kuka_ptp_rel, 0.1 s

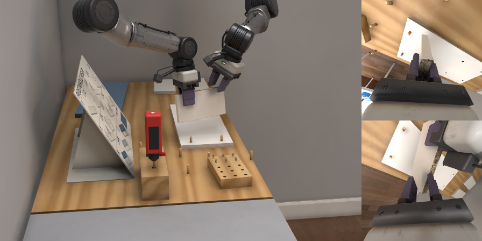R joints -20 2 -106 83 -44 -87 15, -145 110 966, 38 13 -91, 92 6 39, 27. L joints -5 44 -100 112 -5 -70 -18, -81 185 917, -13 2 -99, 88 -46 -12, 16. Torso joints 741. Base. Camera -1131 1452 1477, 61 -71 -36, -76 -65 -1

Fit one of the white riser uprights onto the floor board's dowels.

R: PTP_REL {A1 -1.36, A2 -1.18, A3 1.20, A4 -1.84, A5 2.99, A6 1.95, A7 0.00}
R: GRIP(1.0)
L: PTP_REL {A1 -0.89, A2 0.09, A3 -1.61, A4 -2.33, A5 -4.52, A6 1.43, A7 -0.77}
L: GRIP(0.0)
